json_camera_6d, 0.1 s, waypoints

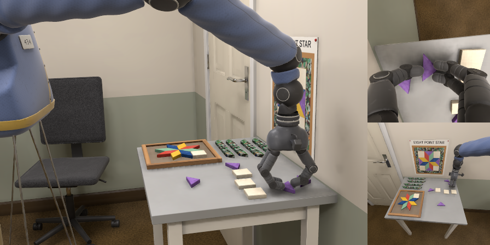R 285 177 1114, 4 97 23, -100 5 0, 18, tips 0 -22 159, 15 19 160, -15 18 160. Base. Camera 446, -4 -97 -22
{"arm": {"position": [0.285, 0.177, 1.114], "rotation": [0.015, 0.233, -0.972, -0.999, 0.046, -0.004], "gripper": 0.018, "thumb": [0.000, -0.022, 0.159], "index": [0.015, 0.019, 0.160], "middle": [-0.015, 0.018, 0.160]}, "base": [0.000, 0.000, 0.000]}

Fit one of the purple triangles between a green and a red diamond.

{"arm": {"position": [0.278, 0.137, 1.116], "rotation": [0.015, 0.234, -0.972, -0.999, 0.046, -0.004], "gripper": 0.003, "thumb": [0.000, -0.018, 0.156], "index": [0.015, 0.016, 0.159], "middle": [-0.015, 0.015, 0.159]}, "base": [0.000, 0.000, 0.001]}
